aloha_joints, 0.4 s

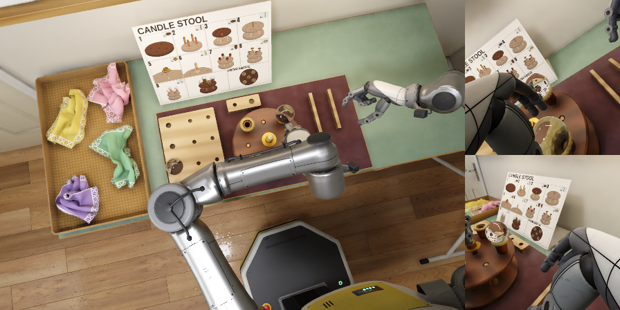R joints 48 76 -50 99 -67 43 -169, 589 -220 202, -20 54 -82, 94 34 0, 35, tips 13 16 134, 17 86 136, 7 47 80, -11 43 71. L joints 84 35 -63 113 -124 99 -92, 535 -17 208, 0 0 -100, -100 0 0, 71, tips 11 -7 134, 26 -94 135, 7 -95 135, -11 -43 71. Torso joints 682. Base. Camera 423 217 1087, 17 -6 -98, -30 -95 0
[1.464, 0.619, -1.093, 1.968, -2.170, 1.730, -1.606, 0.69, 0.011, -0.007, 0.134, 0.026, -0.094, 0.135, 0.007, -0.095, 0.135, -0.011, -0.043, 0.071, 0.843, 1.334, -0.880, 1.734, -1.164, 0.754, -2.945, 0.34, 0.013, 0.016, 0.134, 0.017, 0.086, 0.136, 0.007, 0.047, 0.080, -0.011, 0.043, 0.071, 0.682, 0.000, 0.000, 0.000]

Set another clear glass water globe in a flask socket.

[1.496, 0.717, -1.040, 1.985, -2.087, 1.728, -1.668, 0.69, 0.011, -0.007, 0.134, 0.026, -0.094, 0.135, 0.007, -0.095, 0.135, -0.011, -0.043, 0.071, 0.845, 1.333, -0.881, 1.735, -1.166, 0.754, -2.942, 0.34, 0.013, 0.015, 0.134, 0.017, 0.086, 0.136, 0.007, 0.047, 0.079, -0.011, 0.044, 0.071, 0.682, 0.000, 0.000, 0.000]
